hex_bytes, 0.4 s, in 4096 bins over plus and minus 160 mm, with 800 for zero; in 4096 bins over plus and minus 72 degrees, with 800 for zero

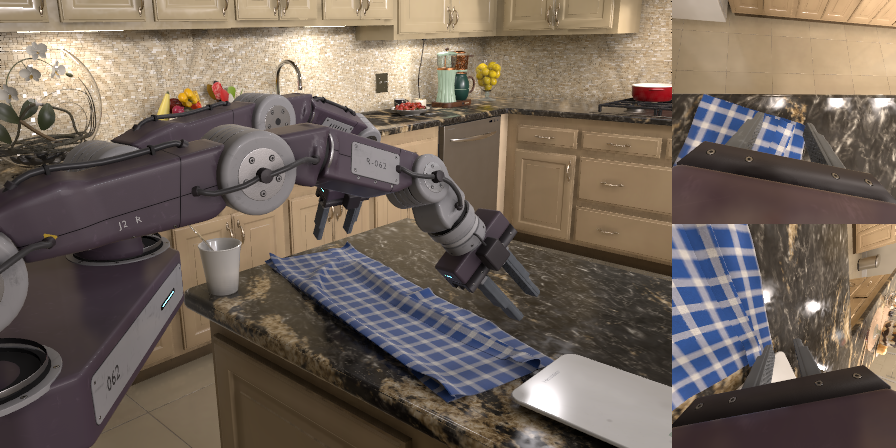R 264 384 874, 63 75 21, 63 -65 43, 33. L -17 422 1379, -23 88 41, 87 -1 50, 66. Camera 480, -1 28 96, 100 3 0

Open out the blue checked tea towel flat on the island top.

7D360A6FE8BE7A8ACB7F37D85FB7ED75574AABA7F9
